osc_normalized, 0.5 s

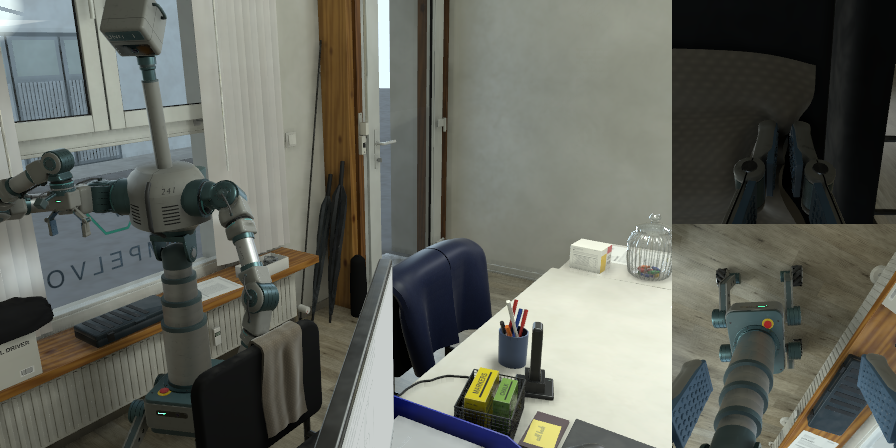R 361 -131 1066, 0 0 -100, 0 -100 0, 96. L 400 442 534, 64 77 -1, -2 0 -100, 8. Base. Camera 1779 993 1539, -94 -22 -27, -22 98 -4

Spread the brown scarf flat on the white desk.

[0.000, 0.000, 0.000, 0.000, 0.000, 0.000, -1.00, -0.005, -0.007, 0.045, 0.000, 0.000, 0.000, 0.85, 0.000, -0.002, 0.000]
